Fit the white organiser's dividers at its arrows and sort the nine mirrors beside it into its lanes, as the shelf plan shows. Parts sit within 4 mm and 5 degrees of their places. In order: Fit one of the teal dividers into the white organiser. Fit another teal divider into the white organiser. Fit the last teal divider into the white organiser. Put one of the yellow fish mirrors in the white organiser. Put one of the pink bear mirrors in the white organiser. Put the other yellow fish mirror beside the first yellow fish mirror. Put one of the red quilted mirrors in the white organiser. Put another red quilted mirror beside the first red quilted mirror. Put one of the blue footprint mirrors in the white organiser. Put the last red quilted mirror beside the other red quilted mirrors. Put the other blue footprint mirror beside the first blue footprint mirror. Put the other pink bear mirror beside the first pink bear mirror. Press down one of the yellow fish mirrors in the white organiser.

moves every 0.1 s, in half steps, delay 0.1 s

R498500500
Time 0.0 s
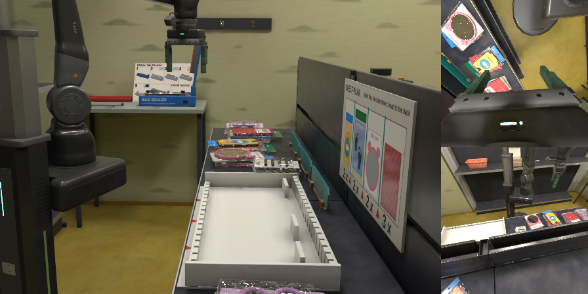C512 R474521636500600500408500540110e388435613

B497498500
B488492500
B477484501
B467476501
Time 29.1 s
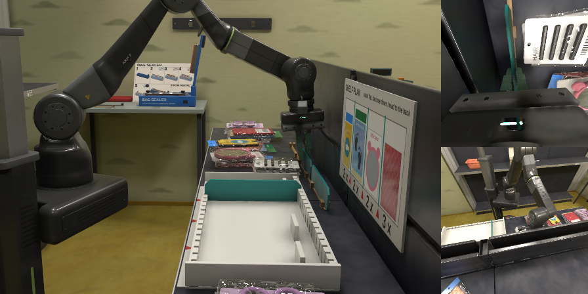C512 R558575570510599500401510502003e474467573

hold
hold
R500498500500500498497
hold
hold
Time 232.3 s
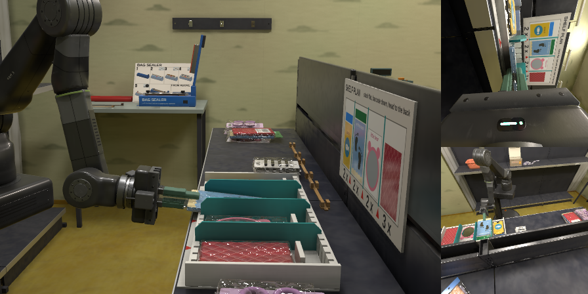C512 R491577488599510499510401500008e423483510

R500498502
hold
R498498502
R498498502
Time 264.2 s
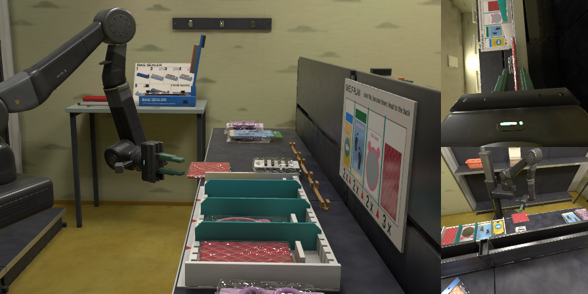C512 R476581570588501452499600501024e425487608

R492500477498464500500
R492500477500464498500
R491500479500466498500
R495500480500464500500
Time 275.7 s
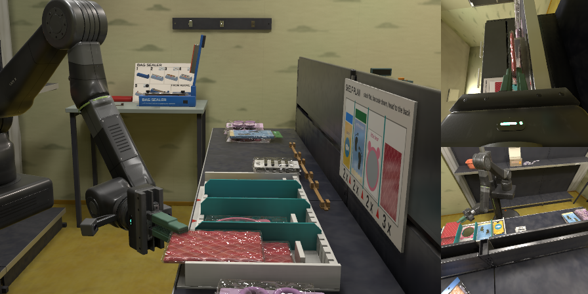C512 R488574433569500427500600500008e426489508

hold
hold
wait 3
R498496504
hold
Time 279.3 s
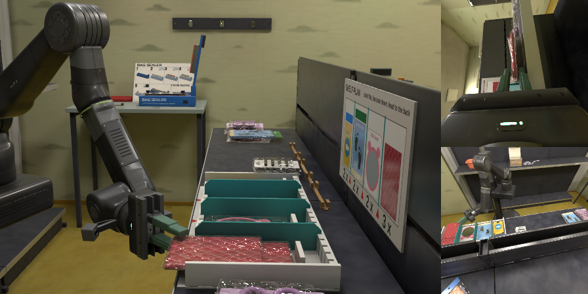C512 R488576434569500427500600500018e427490508

R480496505500496500500
R473498508500494500500
R469498508500494500500
R469498508500494500500
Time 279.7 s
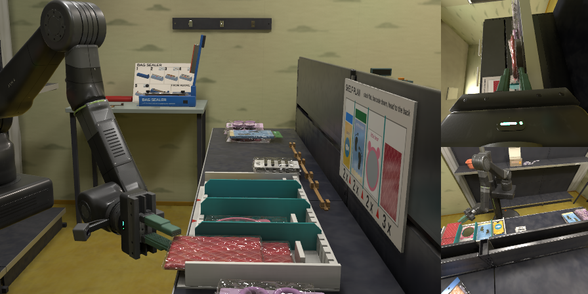C512 R483576435571500430500600500018e425489506

R474496504500492500500
R480496499500488502500
R488496493502482502500
R497496492502476504500
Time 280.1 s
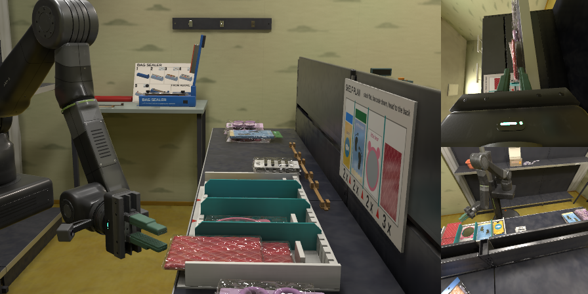C512 R478576434576501435499600500018e421488501

R501496490502472504500
R503494488502472504500
R503494488502470504500
R501494488502470504500
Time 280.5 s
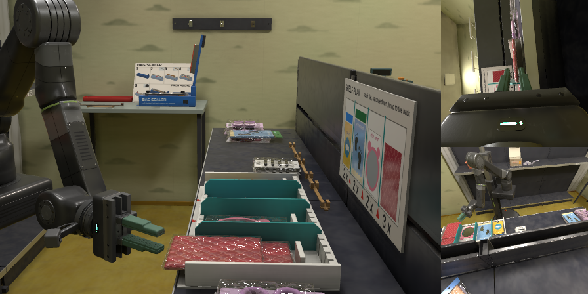C512 R479575432588505452495600502018e413488493

R499496488502470504500
R501494488502470504500
R501492488502470504500
R501490490502470504500
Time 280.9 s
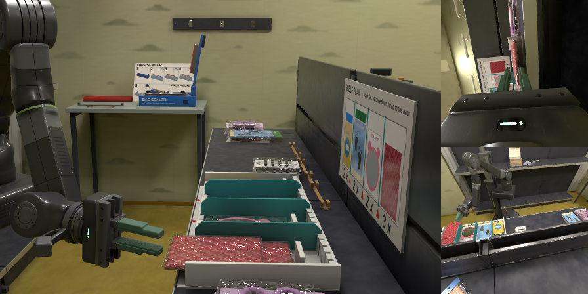C512 R479574428596509473492600502018e405489484

R499490490502472504500
R499490488502472504500
R499494490502476504500
R498498494500484502500
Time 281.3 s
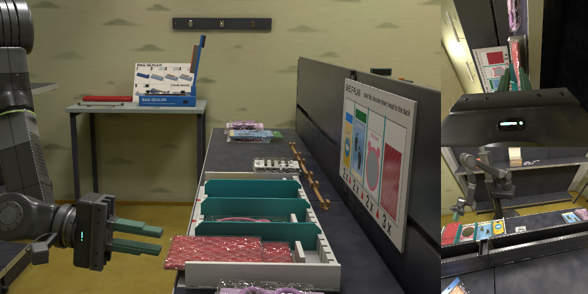C512 R480573425599512493488599501018e399492477

R498496500500492500500
hold
hold
hold
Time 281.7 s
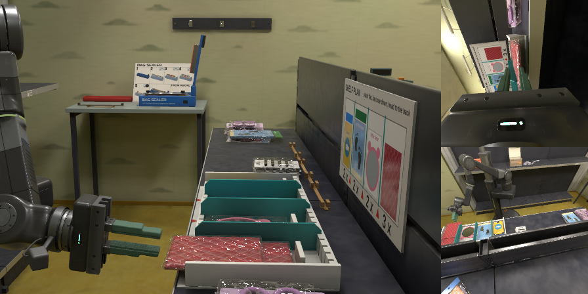C512 R479573425599513498487599501018e398493476

R500498502
R504498502
R508498503
R510500503
R512500501
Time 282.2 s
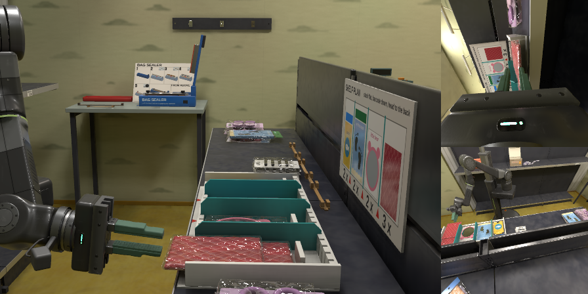C512 R481573425599513498487599501018e398494476

R512498501
R510498503
R510498505
R510498505
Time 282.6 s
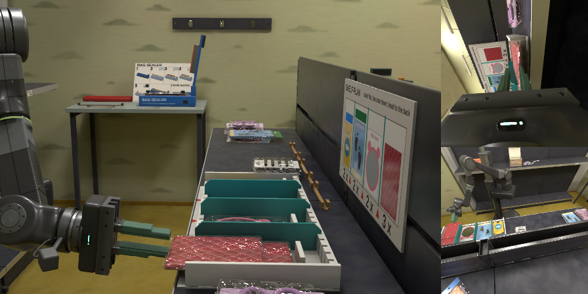C512 R484573425599513498487599501018e400495477

R510498505
R510498503
R510496503
R510496503
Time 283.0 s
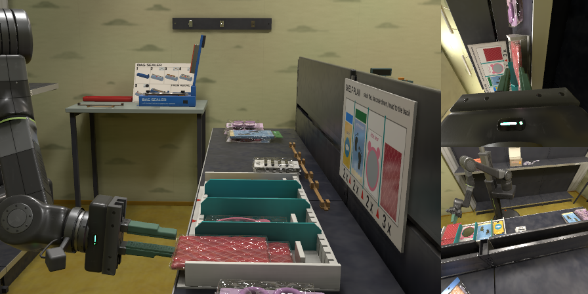C512 R486573425599513498487599501018e401495477

R510498503
R510498503
R510498503
R510498503
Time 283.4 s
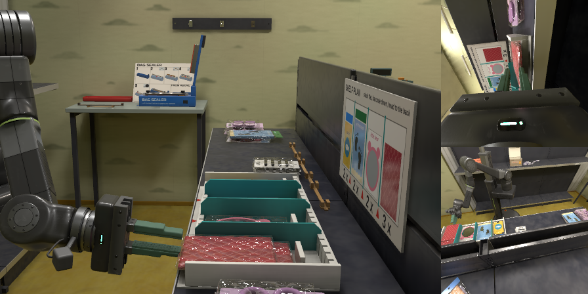C512 R488573425599513498487599501018e402496478

R510500503
R510500503
R510498503
R510496503
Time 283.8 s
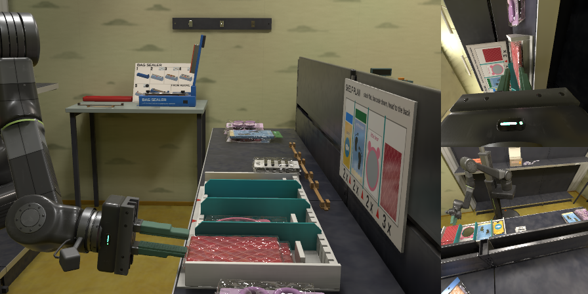C512 R491573425599513498487599501018e404497478

R510496503
R510498501
R510498501
R510498503
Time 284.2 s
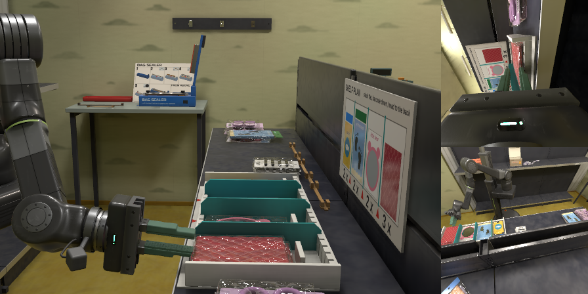C512 R493573425599513498487599501018e405497479

R508498503
R504498502
hold
hold
R492494503
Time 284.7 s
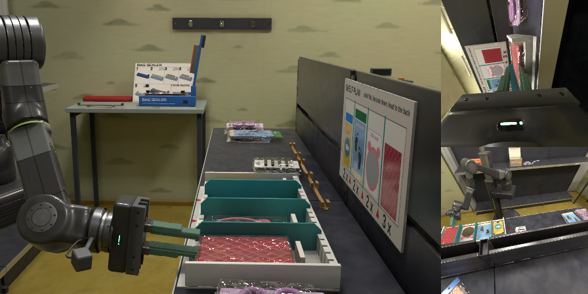C512 R494573425599513498487599501018e406498479

R484488503
R472482506
R463480516502500500500
R466476534510500501500
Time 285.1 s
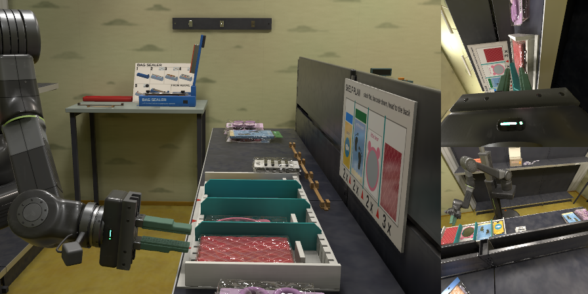C512 R489570426599513498487599501018e402493479

R472474552518502499503
R483472571526504500500
R490470586530504498500
R494472594534502498500
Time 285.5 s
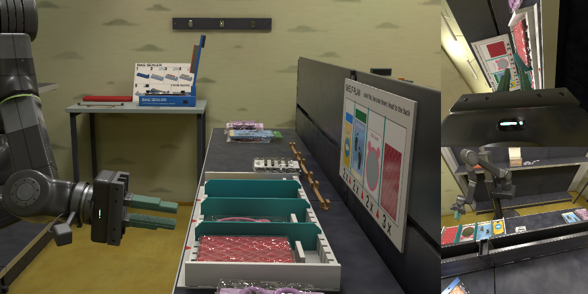C512 R485564440599513498488597520018e401482487

R496478594536502500500
R500482594536504500500
R504486592534506500500
R508490589534504500500
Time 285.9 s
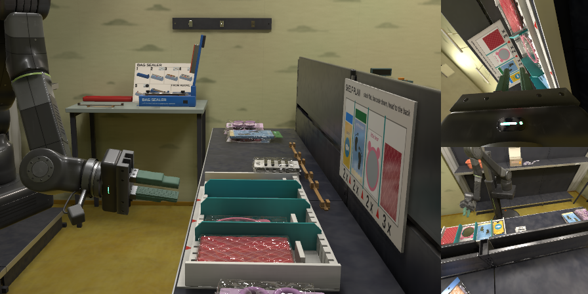C512 R484561460599513498489588545021e404473499

R510496585536504500500
R510498585536506500500
R510496587534506500500
R508496587534504500500
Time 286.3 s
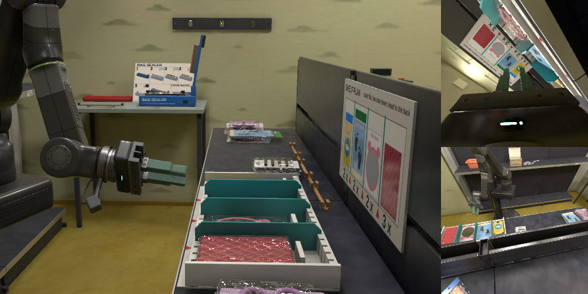C512 R486560478599514498491573568021e408468511

R508498587536504502500
R510498589536504502500
R508498589534504500500
R506498589534506500500
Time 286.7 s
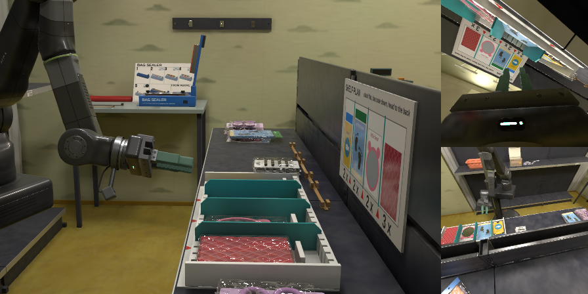C512 R488560497599516498493552585021e412464524

R504500588536506500500
R506500589534504500500
R510498587534504502500
R512496585536506502500
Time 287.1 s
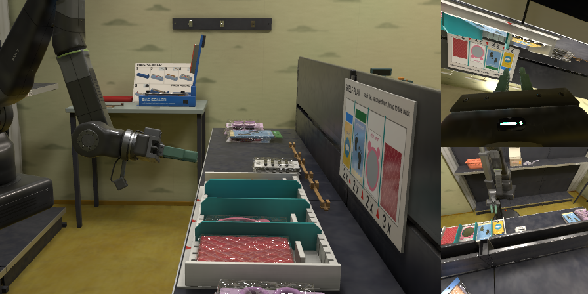C512 R490560516598518499496528596021e415461538

R512498585536508502500
R512498589534508502500
R512498591534506504500
R512498591534506504500
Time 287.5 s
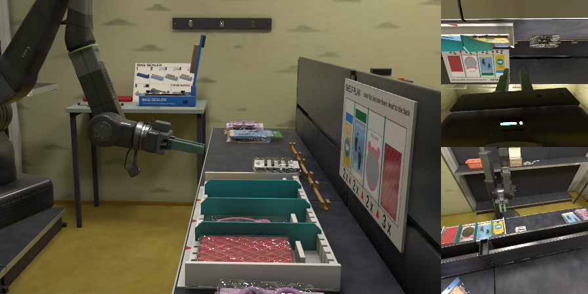C512 R493560535598520498502502600021e415459554

R510498589534508502500
R512498587534508502500
R512498583536506504500
R512498583536506504500
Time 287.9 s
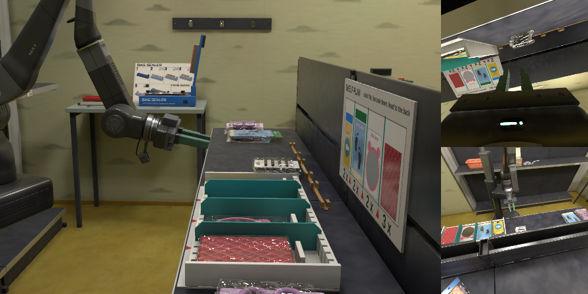C512 R495560554597524498508475597021e412457567

R512496587534506502500
R514498591534508502500
R516498591534508504500
R514496591534506504500
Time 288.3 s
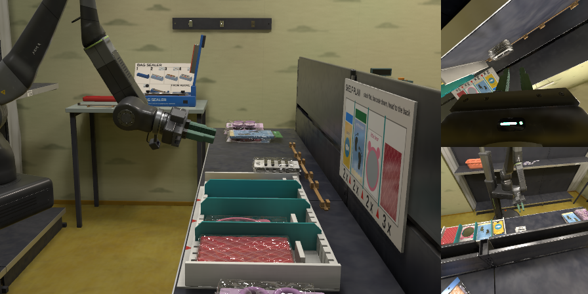C512 R499559573596526499515452586021e408457578

R512496589536506504500
R514500589536510504500
R518504589534510504500
R520506590532510506500
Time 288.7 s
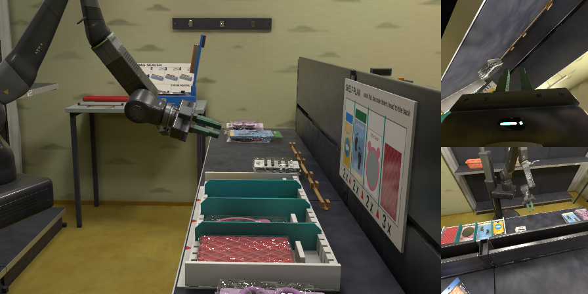C512 R502560593596530499522431569021e406457587

R522504588534510508500
R522502590534512508500
R522500590534512506500
R520502592534510506500
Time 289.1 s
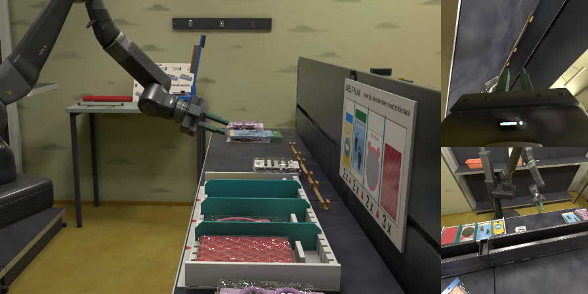C512 R507561613594535499531418548021e406460594

R520504592534510506500
R520502592534510506500
R518502591532510508500
R518502591532510508500
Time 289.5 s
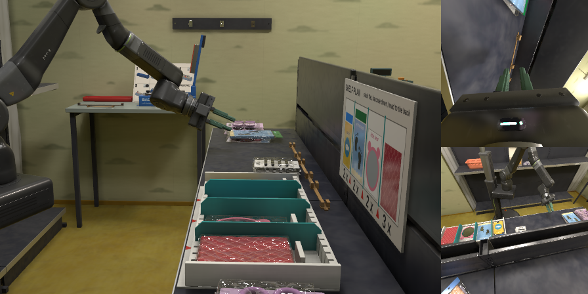C512 R512562633591540500539411524021e408465600

R522504590532510506500
R528504588526508506500
R534504587520506505500
R543506583512504505500
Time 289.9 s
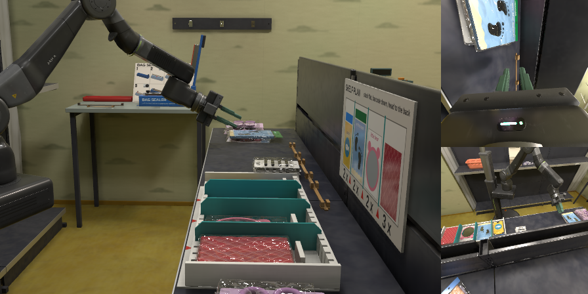C512 R518563653589545502545411503021e412472607

R549510579504500506500
R549512575
R545514569500498504500
R532518554
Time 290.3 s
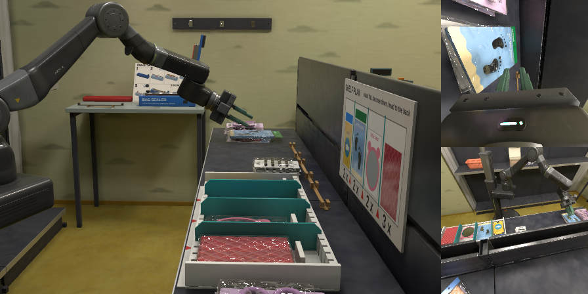C512 R529566670587548502548413501021e419486614

R522520534
R509516515500500500500
R502512502
hold
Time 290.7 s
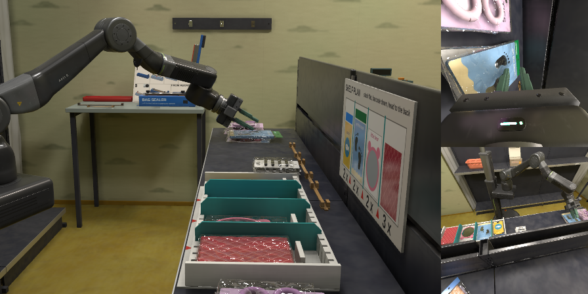C512 R532570675587549502549413501021e422493617

hold
hold
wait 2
R496498496
hold
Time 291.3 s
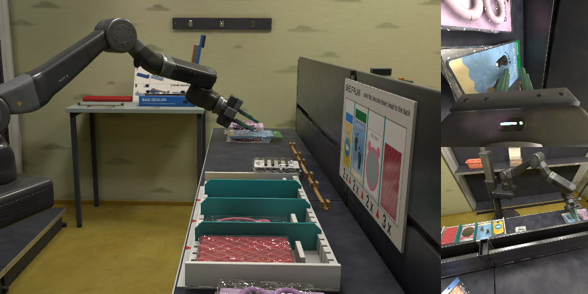C512 R532571675587549502549413502021e422493617

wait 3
R498498498
R498500498
R498502498
R496502500
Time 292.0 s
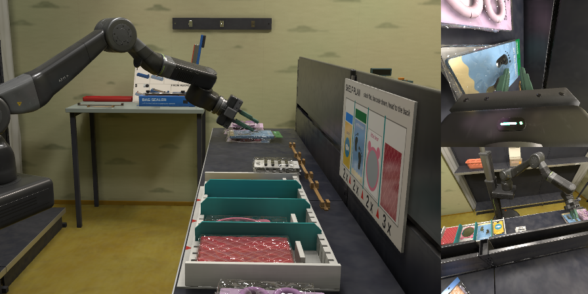C512 R532571674587549502549413502021e422493617

R496504500
R496504500
R498504498
R498502498
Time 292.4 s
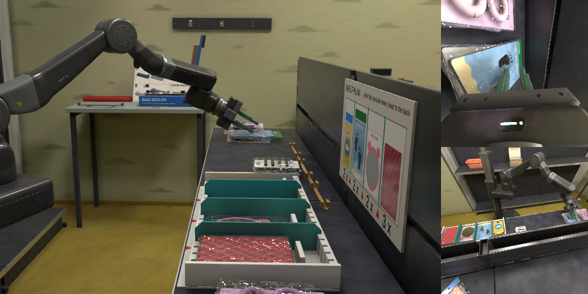C512 R532572674587549502549413501021e422494617

R498504498500500498500
R498498498500500500500
hold
hold
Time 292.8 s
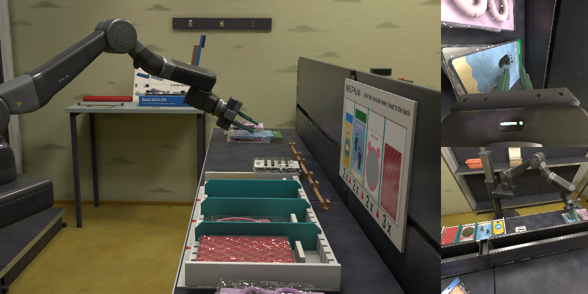C512 R532572674587549502549413501021e422494617

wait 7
R494500500
R490500499
R484500499
R482500499
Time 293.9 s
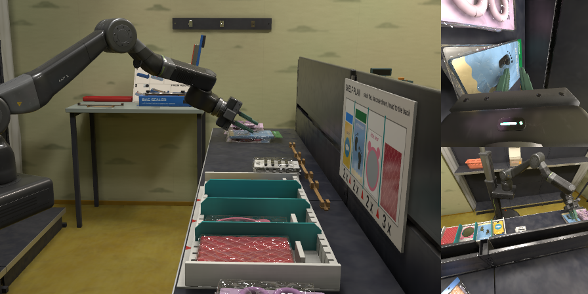C512 R531572674587549502549413501021e422493617

R482500499
R480498499
R478498499
R480500499
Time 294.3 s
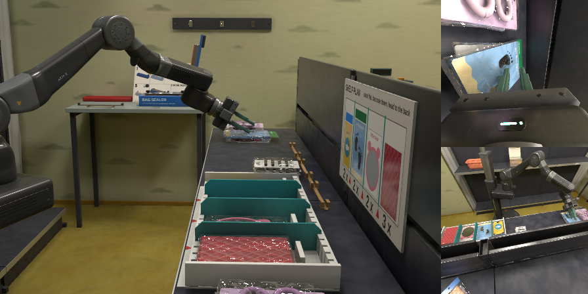C512 R528572674587549502549413501021e420490618

R480500499
R480498499
R480498499500500500500
R480500499
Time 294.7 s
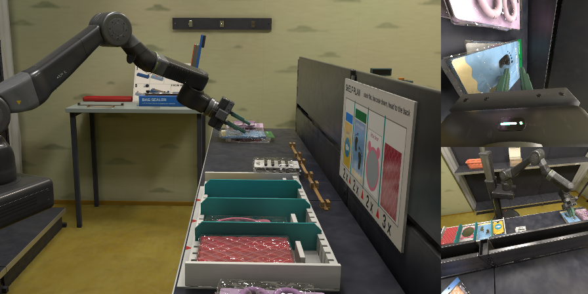C512 R524572674587549502549413501021e418488618

R480498499
R480498499
R480500499
R480500499
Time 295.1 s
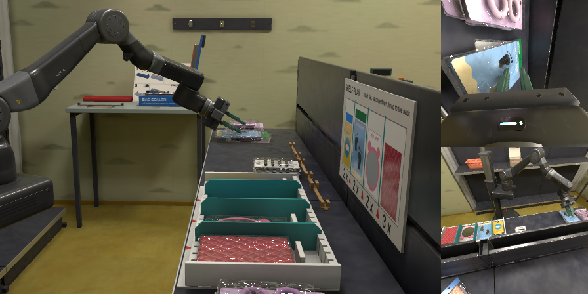C512 R520572674587549503549413501021e416486618

R480498501
R480498501
R482500499
R484500497
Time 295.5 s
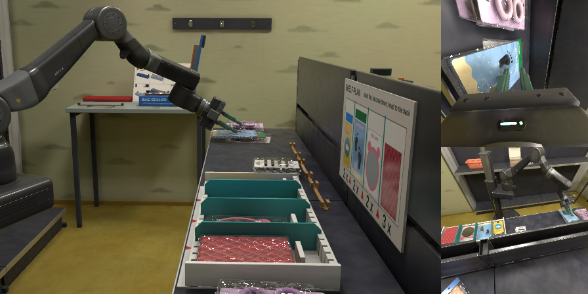C512 R517572674587549503549413501021e414484619

R488500497
hold
hold
hold
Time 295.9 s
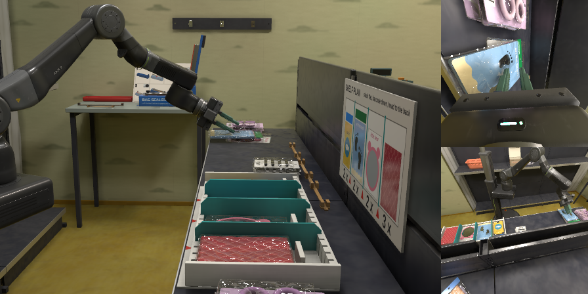C512 R515572674587549503548413501021e413483619

R496494498
R494490498
R486486499500500496500
R474486498501500490500
R458492497501500486500
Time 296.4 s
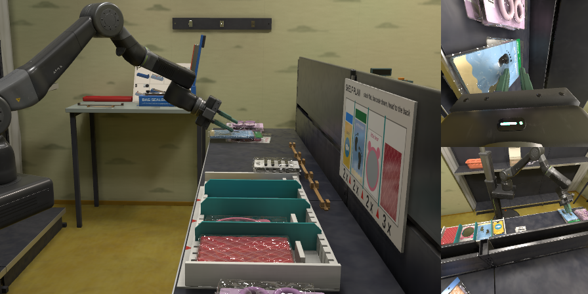C512 R512571673589546503546411501021e411481619

R448496496501500482497
R446494498499500480500
R448494500499502478500
R448496498501502478500
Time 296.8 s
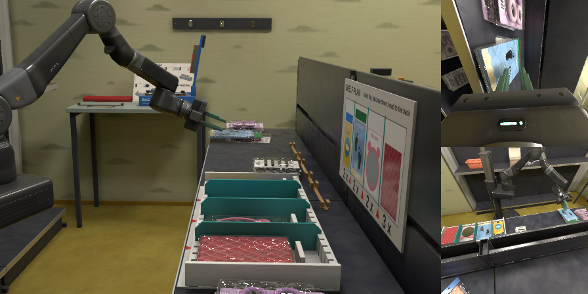C512 R501570673594533503533406501018e404480624

R448498498501500478500
R450496499499500480500
R454498499499502480500
R466508498501502480500
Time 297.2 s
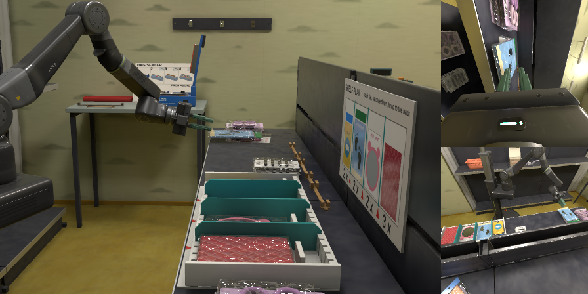C512 R491570673598518503518402500018e398481630

R476518498501500480500
R486526499499500480500
R494528500499500482500
R498524500501500486500
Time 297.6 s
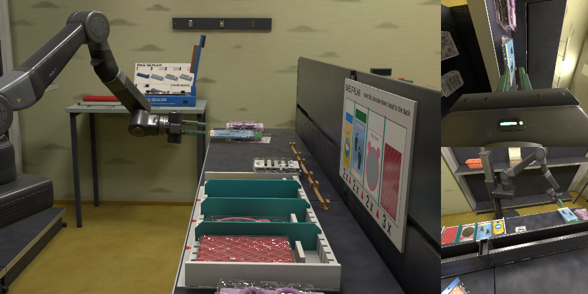C512 R488575673600504503504400500018e398490636

R500516498501500490500
R498508498
hold
hold
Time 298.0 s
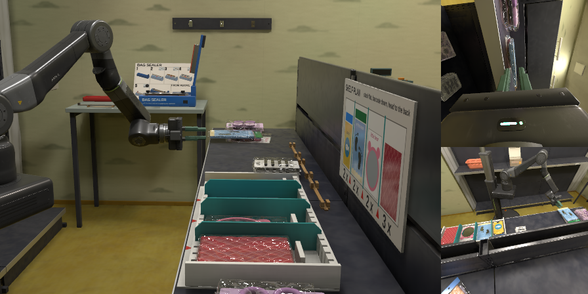C512 R488577673600500503500400500018e399494638

R500498498
R504498498
R508498499
R508498501
R508498501
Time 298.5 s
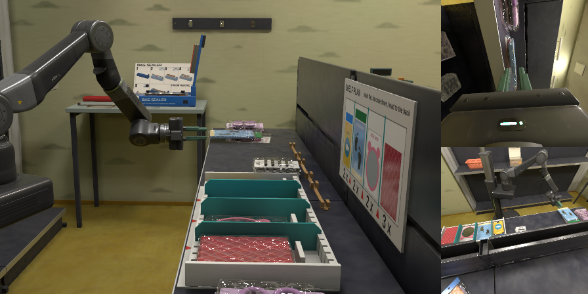C512 R489577673600500503500400500018e400494638

R508498499
R508498499
R508496499
R510496499
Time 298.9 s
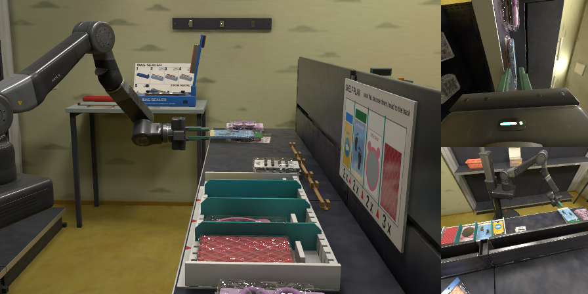C512 R491577673600500503500400500018e401495638

R510496501
R508498501
R506496498
R506496498
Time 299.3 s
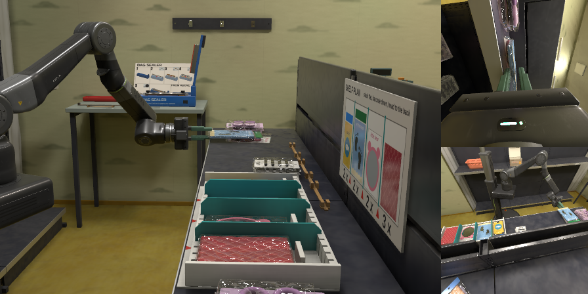C512 R494577673600500503500400500018e402495637

R506498498
R506500498
R502498498
hold
